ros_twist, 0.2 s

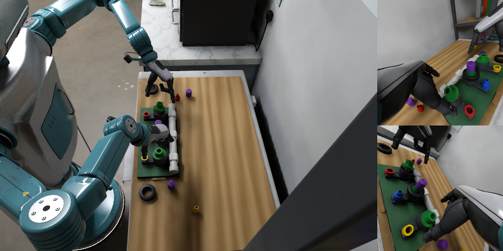R 479 -98 126, 2 1 -100, 86 51 2, 64, tips 15 -7 124, 15 100 125, 6 44 74. L 486 123 132, -12 -39 -91, -94 35 -3, 63, tips 15 6 124, 15 -100 125, 6 -44 74. Base. Camera 526 -589 900, 6 60 -80, 100 -6 3

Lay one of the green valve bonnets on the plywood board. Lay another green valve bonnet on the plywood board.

right_twist: {linear: {x: 0.000, y: 0.000, z: -0.010}, angular: {x: 0.00, y: 0.00, z: 0.00}}
right_gripper: {position: 0.051}
right_thumb: {thumb_x: 0.000, thumb_y: 0.054, thumb_z: 0.000}
right_index: {index_x: 0.000, index_y: -0.045, index_z: -0.001}
right_middle: {middle_x: 0.000, middle_y: 0.000, middle_z: 0.000}
left_twist: {linear: {x: 0.000, y: -0.005, z: -0.010}, angular: {x: 0.00, y: 0.00, z: 0.00}}
left_gripper: {position: 0.048}
left_thumb: {thumb_x: -0.001, thumb_y: -0.060, thumb_z: -0.003}
left_index: {index_x: -0.001, index_y: 0.059, index_z: 0.001}
left_middle: {middle_x: 0.000, middle_y: 0.000, middle_z: 0.000}
cmd_vel: {linear: {x: 0.000, y: 0.000}, angular: {z: 0.00}}
